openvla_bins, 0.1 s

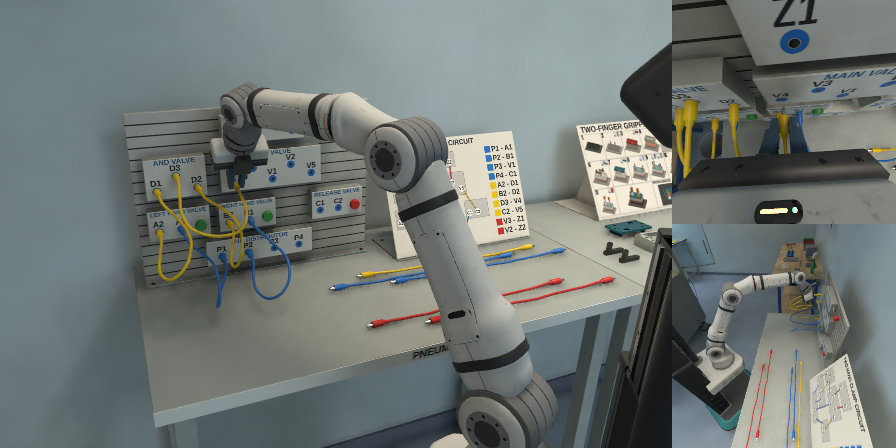R -218 -92 1197, -21 57 80, 93 -14 35, 13. Base. Camera 606, 0 -93 -37

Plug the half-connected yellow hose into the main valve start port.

127 127 131 128 128 128 1 128 128 128
